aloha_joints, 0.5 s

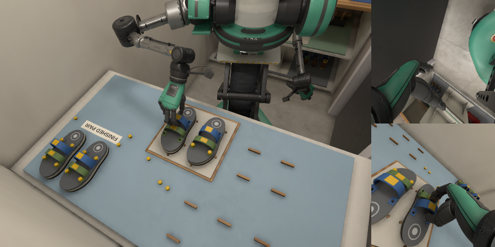R joints 74 73 -63 136 49 -90 77, 454 -244 938, 2 -2 -100, 95 -32 2, 40, tips 14 19 124, 24 74 126, 6 74 125, -10 40 66, -21 39 60. L joints -51 -2 4 134 -19 -101 43, 12 275 653, -77 -19 -61, -25 -78 57, 96, tips 15 12 123, 21 -106 124, 4 -106 125, -13 -107 122, -28 -104 102. Torso joints 212. Base. Camera 925 -57 1596, -55 -19 -81, -18 98 -10
[-0.883, -0.040, 0.076, 2.347, -0.324, -1.766, 0.743, 1.00, 0.015, 0.012, 0.123, 0.021, -0.106, 0.124, 0.004, -0.106, 0.125, -0.013, -0.107, 0.122, -0.028, -0.104, 0.102, 1.290, 1.268, -1.094, 2.370, 0.858, -1.569, 1.344, 0.41, 0.014, 0.019, 0.124, 0.024, 0.074, 0.126, 0.006, 0.074, 0.125, -0.010, 0.040, 0.066, -0.021, 0.039, 0.060, 0.212, 0.000, 0.000, 0.000]

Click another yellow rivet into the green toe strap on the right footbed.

[-0.883, -0.040, 0.076, 2.347, -0.324, -1.766, 0.743, 1.00, 0.015, 0.012, 0.123, 0.021, -0.106, 0.124, 0.004, -0.106, 0.125, -0.013, -0.107, 0.122, -0.028, -0.104, 0.102, 1.316, 1.268, -1.063, 2.354, 0.909, -1.576, 1.301, 0.41, 0.015, 0.020, 0.124, 0.024, 0.074, 0.125, 0.006, 0.074, 0.125, -0.010, 0.040, 0.066, -0.021, 0.039, 0.060, 0.212, 0.000, 0.000, 0.000]
